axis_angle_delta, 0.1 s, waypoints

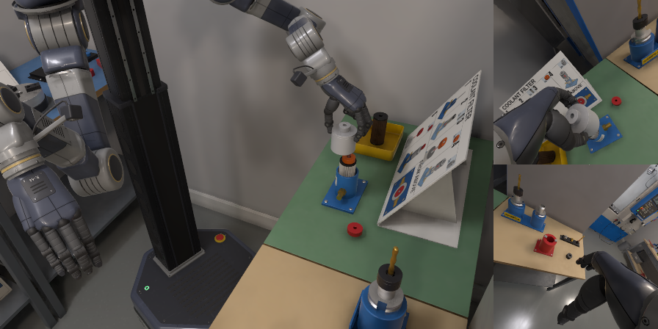R 443 -392 329, 0 0 -100, 100 0 0, 96, tips 15 -12 123, 21 106 124, 4 106 125, -13 107 122, -28 104 102. L 472 253 232, 0 0 -100, -94 -35 0, 51, tips 16 -13 124, 24 -80 125, 6 -79 125, -10 -42 57, -22 -41 52. Base. Camera 992 -455 838, -62 47 -63, 65 76 -7

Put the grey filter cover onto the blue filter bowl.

right position: 0.0 0.0 0.0; rotation: -0.32 -0.94 -0.10 0.1
left position: -1.0 3.5 0.0; rotation: 0.15 0.18 -0.97 1.2; gripper: 3.6; thumb: 0.2 -3.2 -0.8; index: -0.1 1.6 -0.3; middle: 0.0 1.8 -0.5; ring: 0.1 0.1 0.0; little: 0.0 -0.1 -0.1
base: 0.0 0.0 0.0
